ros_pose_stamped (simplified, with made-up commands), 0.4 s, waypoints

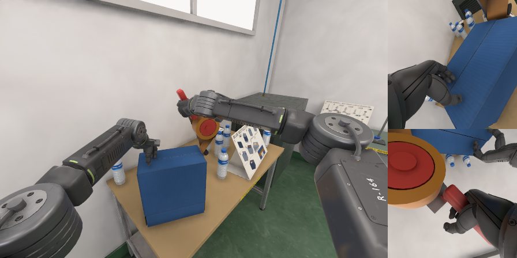R 725 -272 516, 88 -46 12, 43 68 -59, 0, tips 10 18 104, 17 30 84, 4 24 67, -7 21 69, -17 27 73. L 696 -90 311, 0 0 -100, -88 48 0, 36, tips 11 -15 104, 17 -63 105, 4 -65 105, -10 -66 102, -23 -69 92. Base. Head -23 24. Camera 138 -38 684, 84 -36 -40, -39 -92 0
right_pose: {position: {x: 0.7251, y: -0.2724, z: 0.5160}, orientation: {x: -0.051, y: 0.663, z: -0.395, w: 0.634}}
right_gripper: {position: 0.0000}
right_thumb: {thumb_x: 0.0097, thumb_y: 0.0177, thumb_z: 0.1043}
right_index: {index_x: 0.0171, index_y: 0.0304, index_z: 0.0842}
right_middle: {middle_x: 0.0039, middle_y: 0.0244, middle_z: 0.0675}
right_ring: {ring_x: -0.0072, ring_y: 0.0213, ring_z: 0.0689}
right_little: {little_x: -0.0166, little_y: 0.0274, little_z: 0.0730}
left_pose: {position: {x: 0.6961, y: -0.0896, z: 0.3110}, orientation: {x: 0.511, y: -0.860, z: 0.000, w: 0.000}}
left_gripper: {position: 0.0364}
left_thumb: {thumb_x: 0.0107, thumb_y: -0.0150, thumb_z: 0.1041}
left_index: {index_x: 0.0174, index_y: -0.0632, index_z: 0.1047}
left_middle: {middle_x: 0.0037, middle_y: -0.0647, middle_z: 0.1047}
left_ring: {ring_x: -0.0105, ring_y: -0.0665, ring_z: 0.1017}
left_little: {little_x: -0.0231, little_y: -0.0688, little_z: 0.0919}
base: {forward: 0.0000, left: 0.0000, turn_left: 0.000}
head: {pan: -0.405, tilt: 0.414}

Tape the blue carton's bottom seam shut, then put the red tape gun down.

right_pose: {position: {x: 0.7302, y: -0.2845, z: 0.5307}, orientation: {x: -0.012, y: 0.674, z: -0.398, w: 0.622}}
right_gripper: {position: 0.0006}
right_thumb: {thumb_x: 0.0088, thumb_y: 0.0200, thumb_z: 0.1042}
right_index: {index_x: 0.0168, index_y: 0.0268, index_z: 0.0814}
right_middle: {middle_x: 0.0037, middle_y: 0.0250, middle_z: 0.0655}
right_ring: {ring_x: -0.0071, ring_y: 0.0197, ring_z: 0.0657}
right_little: {little_x: -0.0129, little_y: 0.0240, little_z: 0.0668}
left_pose: {position: {x: 0.6972, y: -0.0899, z: 0.3058}, orientation: {x: 0.511, y: -0.860, z: 0.001, w: -0.001}}
left_gripper: {position: 0.0392}
left_thumb: {thumb_x: 0.0128, thumb_y: -0.0136, thumb_z: 0.1047}
left_index: {index_x: 0.0175, index_y: -0.0656, index_z: 0.1050}
left_middle: {middle_x: 0.0037, middle_y: -0.0659, middle_z: 0.1050}
left_ring: {ring_x: -0.0104, ring_y: -0.0667, ring_z: 0.1017}
left_little: {little_x: -0.0232, little_y: -0.0683, little_z: 0.0918}
base: {forward: -0.0002, left: 0.0006, turn_left: -0.001}
